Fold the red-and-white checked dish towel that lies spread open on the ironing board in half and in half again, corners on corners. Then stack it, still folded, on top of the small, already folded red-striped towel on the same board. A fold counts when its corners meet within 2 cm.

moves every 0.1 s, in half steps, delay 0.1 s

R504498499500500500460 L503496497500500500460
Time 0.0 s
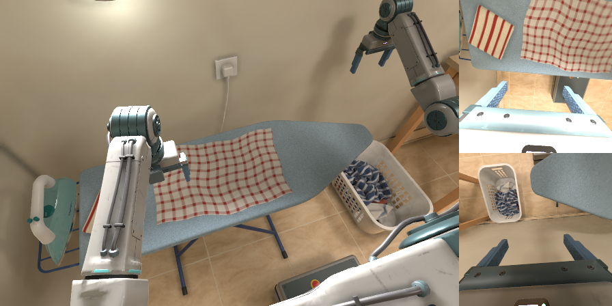C555 R625663456501600500405500468110e653641376 L460646326500600500595500532110e469603237

R493500494500504504460 L501502504503496501460
R478506489497512510460 L497510514505490502460
R460514481496522517460 L491524527509482505500
R444520477494530522460 L488534539511476506460
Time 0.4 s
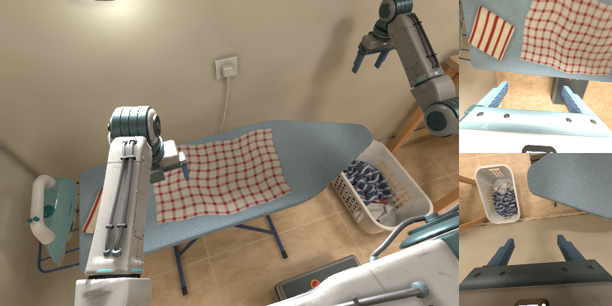C555 R623663456498600499404498471074e653642376 L460647328499600502594500534095e469604238

R433526473491536527462 L483542550514472507460
R428530471490538530500 L483546554516468507462
R427532469491540532500 L482548557516468507500
R427530469491540532500 L484548556516468509500
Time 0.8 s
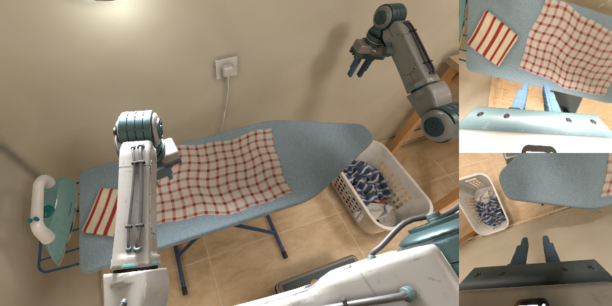C555 R611669451481598497402481493028e651645372 L456656336494599509586500550028e475622245

R426528467491542532500 L484546556516468509500
R425524469491542532500 L484544556516466509500
R424526470491542532500 L484544556516466509500
R425524474491540532500 L483544554514466509500
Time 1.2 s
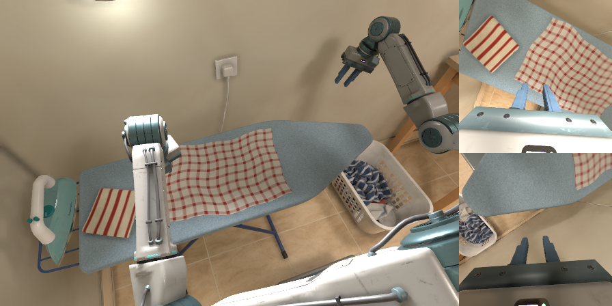C555 R601673447467594498406467514028e650649367 L453662344489598515577499563028e479631251

R425526474491540532500 L481544555514468509500
R429526474491540532500 L478544554516468509500
R431526472491542532500 L479544556516468509500
R430524470491542532500 L481544555516468509500
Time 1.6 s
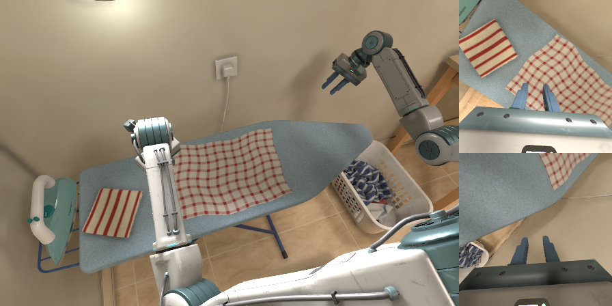C555 R589677443451587502419454535028e648654361 L450670353481596520565497576028e485641258

R431524472493542531500 L483544554516466509500
R429524472493540531500 L484542556516466509500
R429524474491540532500 L483538554516466509500
R430522476491540532500 L483536554516468509500
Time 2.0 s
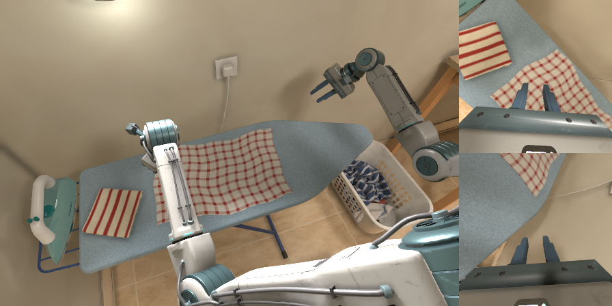C555 R578682438439579511437444554028e645659351 L446678362473593524550492586028e492648266

R430520476484536526500 L480534553512466508500
R429522472475528519500 L478536554506464504500
R427524469464518512500 L479534556498462501500
R424526466455512507500 L480532558493462499500
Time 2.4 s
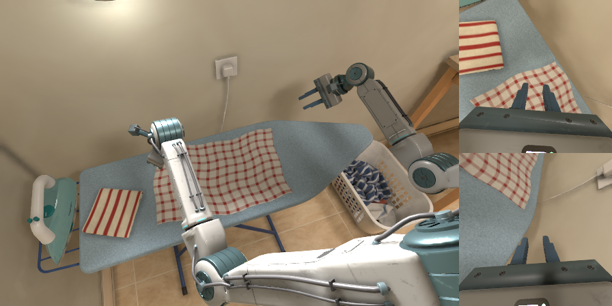C555 R566686434432571515456443570028e640662343 L443684371466591523533488594028e498653276

R425524468452508504500 L480528558490460497500
R425522468450506505500 L480526558490460497500
R427520469449506503500 L481522555490460497500
R429518468449504503500 L483520554490460497500
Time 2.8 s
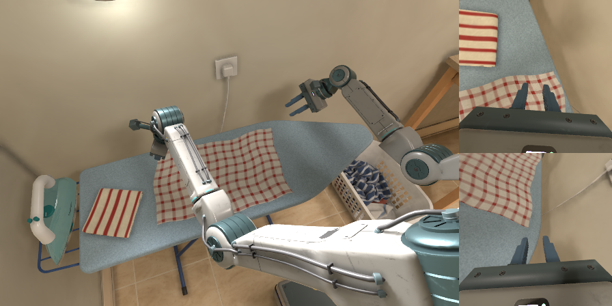C555 R552691429430572498462466586028e632655348 L438690381464593510509493599028e504651299

R430516470449504503500 L484518556490460497500
R428514471450504505500 L483518554490460497500
R437512476454504503500 L487514548490464497500
R449508480463504504500 L491512538493470499500
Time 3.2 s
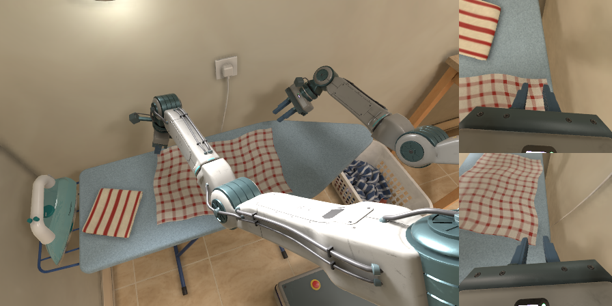C555 R542694424429568482464487592028e629648355 L435693389465594498490498599028e506643313

R468504485475504501500 L497506525495480498500
hold
L503494501500496500500
R502494495498500501500
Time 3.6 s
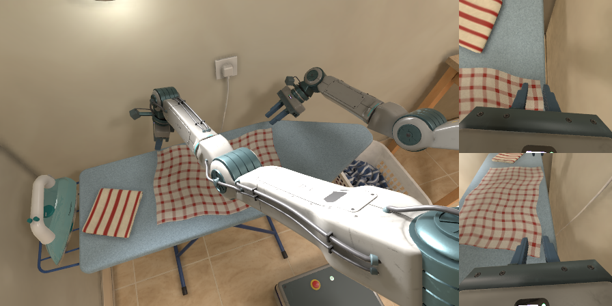C555 R536695423428565474465500594028e626640362 L434695394466594492479501598028e506632325

hold
hold
hold
hold
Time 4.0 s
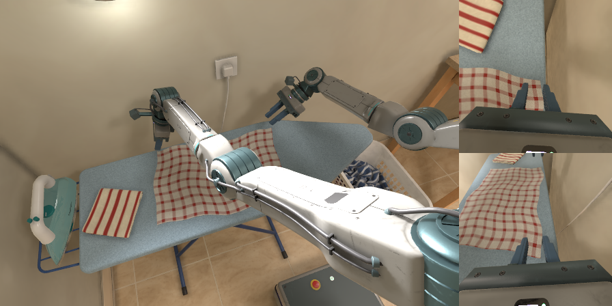C555 R536695422428564473465500594028e625639363 L434695394466594492479501598028e506632326

R503496497
hold
L506492493
L508490493
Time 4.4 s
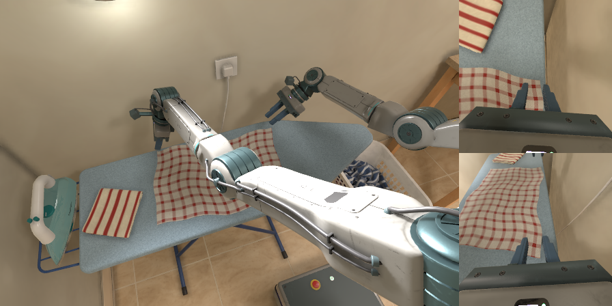C555 R536695422428564473465500594028e625639363 L434695394466594492479501598028e506632326

hold
hold
hold
hold
R503498497 L503498497
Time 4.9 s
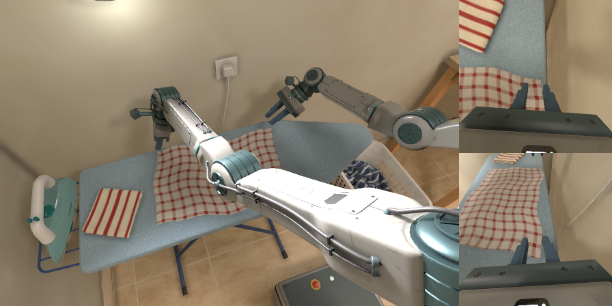C555 R536695422428564473465500594028e625639363 L435694394466594492479501598028e506633325

R503510497e499506507 L503510497e499504509
R503526497e499524507 L503526497e499520509
R504542499e499538507 L504542499e499538509
R504550499e499548507 L504548499e499546507
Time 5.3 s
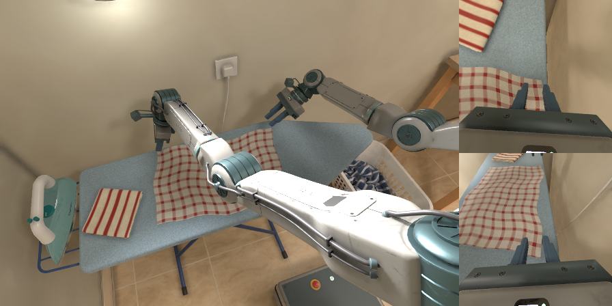C555 R536698422428564473465500594028e625640363 L435697393466594492479501598028e506634325

R504544499e499542507 L504544499e499540507
R504528499e500526506 Le498524505
L503510497
hold
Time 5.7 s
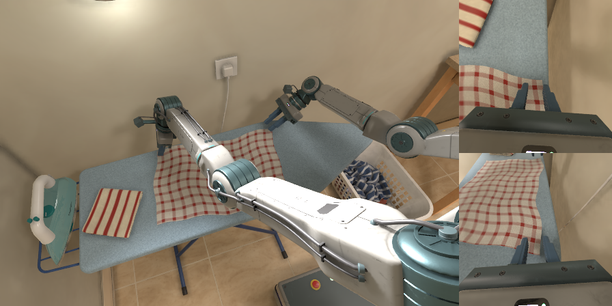C555 R536705423428564473465500594028e625648363 L435704394466594492479501598028e506642325

hold
hold
hold
hold
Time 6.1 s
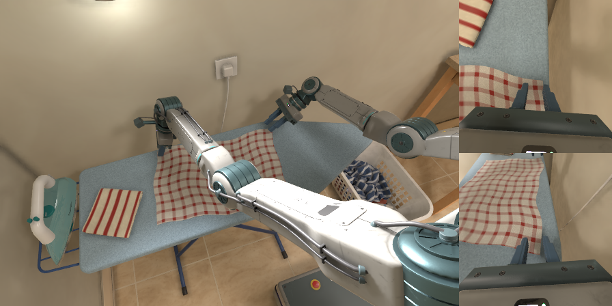C555 R536705422428564473465500594028e625648363 L435704393466594492479501598028e506643325

R503498497 L502500499
R503500497 L498502501
R505502496 L496504501
R505504496 L495506504
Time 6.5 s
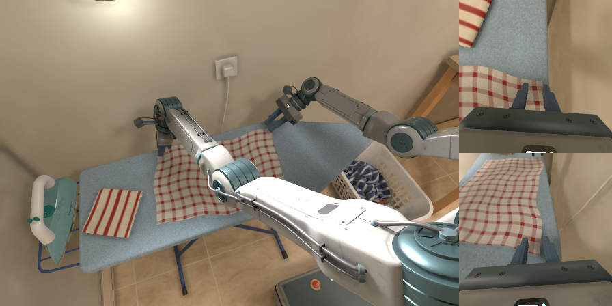C555 R536706422428564473465500594028e625648363 L434705394466594492479501598028e506642325

R505504496 L495506504
R503504497 L497508503
R503504497 L499508503
R503506497 L502508499
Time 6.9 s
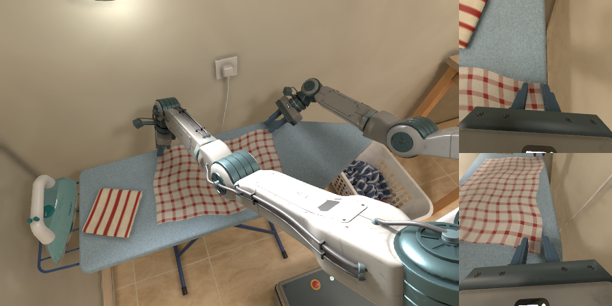C555 R536707422428564473465500594028e625648363 L433707395466594492479501598028e505638328

R503506497 L504508499
R505506496 L506508498
R505508496 L505508496
R505508496 L504508494
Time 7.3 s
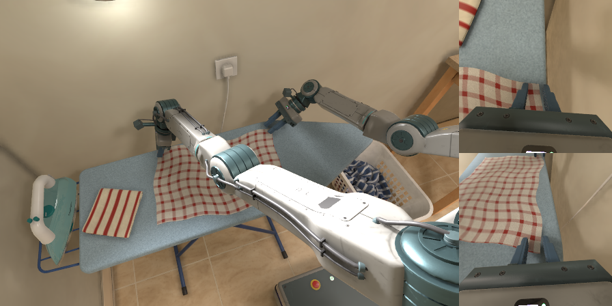C555 R536709422428564473465500594028e625647364 L432709395466594492479501598028e505635330

R504510499 L504508494
R503492497 L504494494
hold
hold
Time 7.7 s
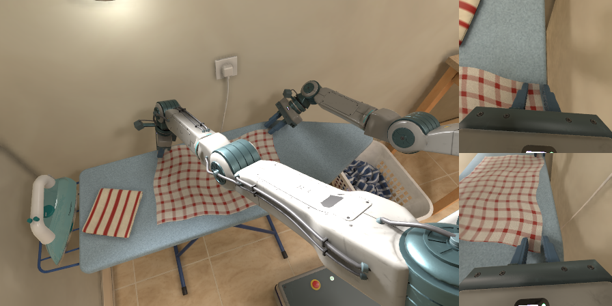C555 R536709422428564473465500594028e625646365 L432709395466594492479501598028e505632332

hold
hold
R505496496
R506498498500500500493 L505496496500500500493
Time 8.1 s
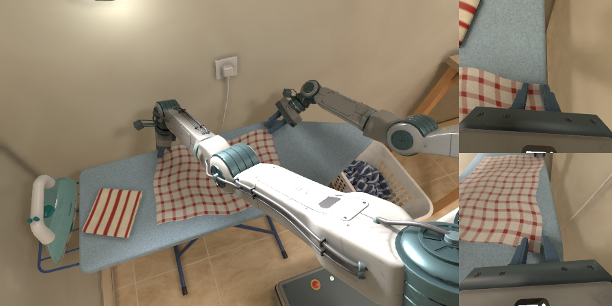C555 R536709422428564473465500594028e625647364 L432709395466594492479501598028e505634331

R506502498 L505500496
R505504496500500500486 L506502493500500500486
R504502494 L506502489
R505500491500500500494 L506502487500500500494
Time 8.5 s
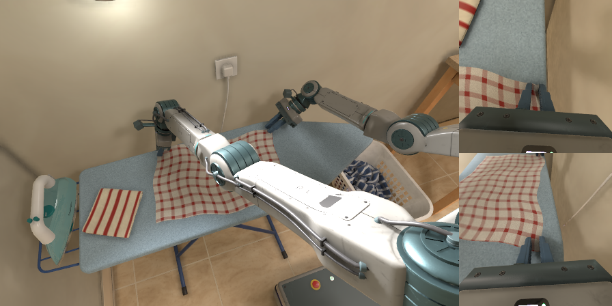C555 R536709422428564473465500594014e625647365 L432709395466594492479501598014e505633331

R504500490 L506502487500500500500
R504500488500500500495 L506502487500500500495
R504500488 L507502484
R504500488 L507502484
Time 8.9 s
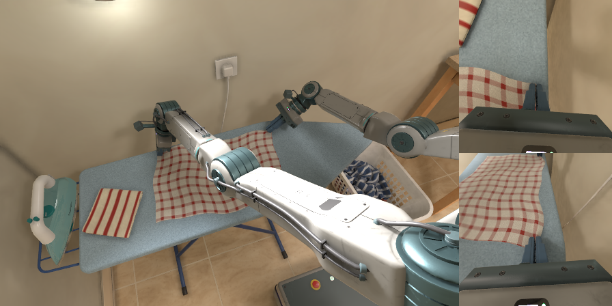C555 R537709421428564473465500594002e626648363 L433709394466594492479501598002e505636329

R506500487 L507502484
R506500487 L507502484
hold
hold
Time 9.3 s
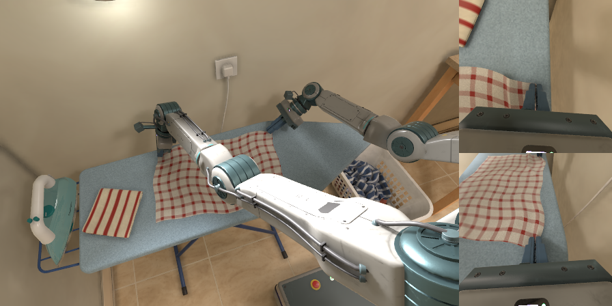C555 R537709420428564473465500594002e626651361 L433709393466594492479500598002e505640326

hold
hold
R520490507 L521492504501500497500
R541482522500502500500 L540482520503500497500
R568476542 L568476542506500493500
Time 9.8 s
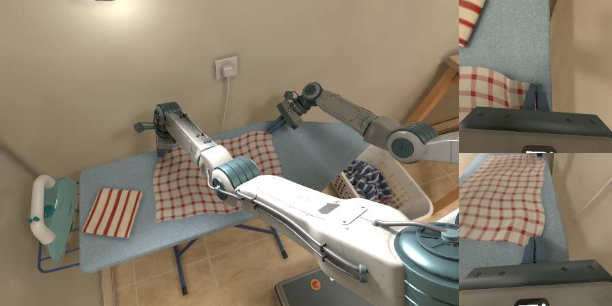C555 R537709420428564473465500594002e626651361 L434709393466594492479501598002e506641326

R589474557500504500500 L591472561509500490500
R605476568500504500500 L607476567510498487500
R610480575499504498500 L612482570509498486500
R610482577501504497500 L612484570509498486500
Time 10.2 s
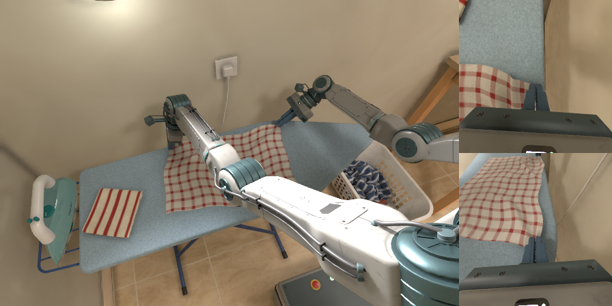C555 R549706428428564474467500594002e633654363 L445706401471596496478498598002e510644328

R609484573501504497500 L610484570512500487500
R608484571502506499500 L608484571512500487500
R604484566 L605484568512500487500
R589484555500504500500 L589486557508500488500
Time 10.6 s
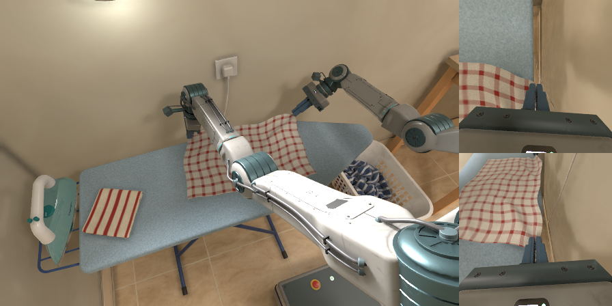C555 R566704440428565476469500595002e642652371 L462705413478598501477494597002e518645332

R571488543 L569488544507500491500
R543490526 L545492525
hold
hold
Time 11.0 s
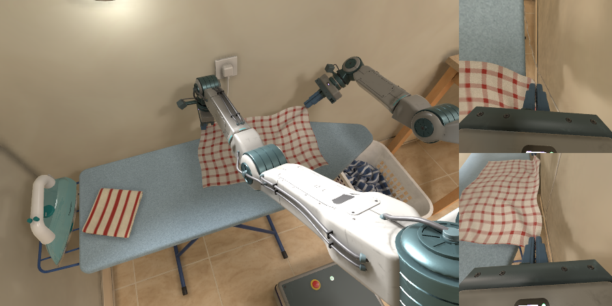C555 R578703449428565477471501596002e649649377 L474703421483598505477491597002e522643337

R503496497 L503496497
R503496497
hold
R503496497500502500500
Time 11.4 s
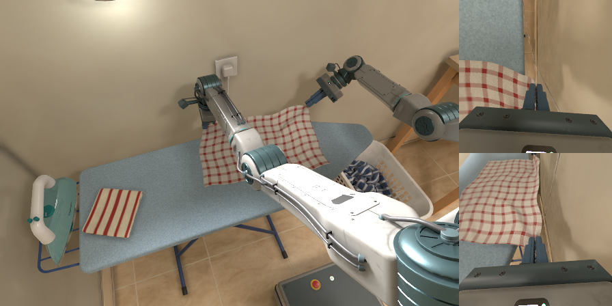C555 R579702449428565478471501596002e649649377 L475703422484599506477491597002e523644337

hold
hold
L499498498
hold
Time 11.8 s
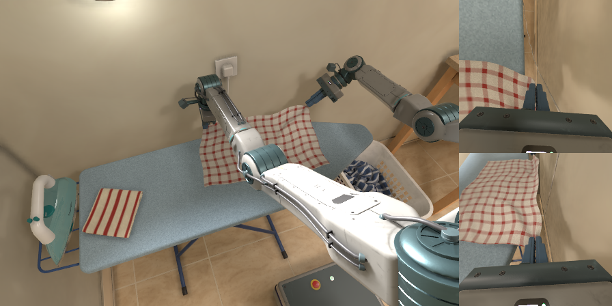C555 R579702449428566478471501596002e649649377 L475703422484599506477491597002e523644337

hold
hold
hold
R505486474498498501500 L504486477506500498500
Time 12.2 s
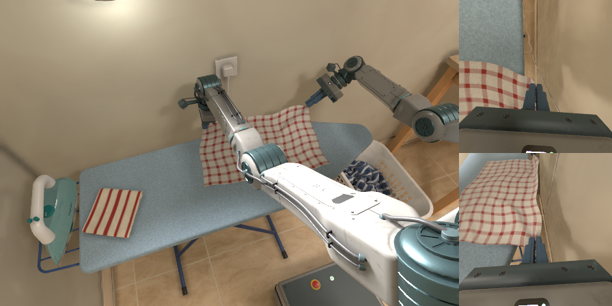C555 R579702449428566478471501596002e649649377 L474703422484599506477491597002e523643337

R510474449496498500500 L506474455509502496500
R512462416494496500500 L509460425516502496500
R513452392493496499500 L512448405519504494500
R515450376491494499500 L513444392520504492500
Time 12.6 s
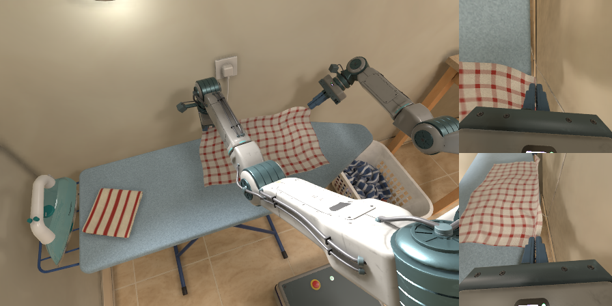C555 R580698440428565475470503595002e651660367 L475699413486598513477484596002e522656325

R519454370491494499500 L512450385520506492500
R518470366491494499500 L512470385519506493500
R516492367491496499500 L512492385515506494500
R514514367492496501500 L512516390512504493500
